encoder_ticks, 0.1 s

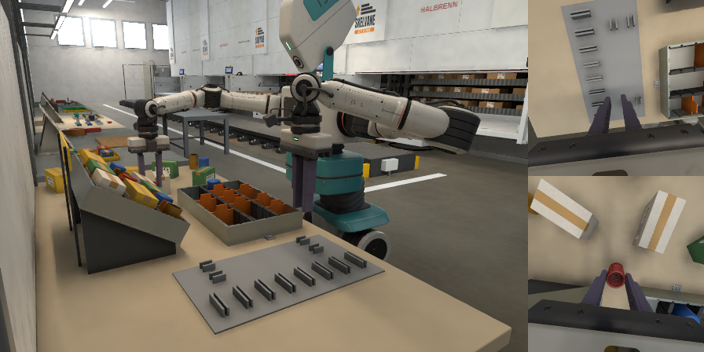R joints 99 26 -106 61 -77 83 -64, 595 -213 908, 0 0 -100, -99 -12 0, 42. L joints 100 83 -82 123 101 -104 -132, 337 372 987, 0 0 -100, 12 -99 0, 24. Torso joints 330. Base. Camera 747 1058 1259, -40 -88 -25, -91 41 1
3179,2347,839,2746,1175,2996,1320,42,3186,2994,1115,3443,3196,860,543,24,330,0,0,2048

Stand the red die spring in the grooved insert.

3183,2348,841,2747,1176,3001,1320,32,3186,2995,1116,3443,3196,861,543,24,330,0,0,2048
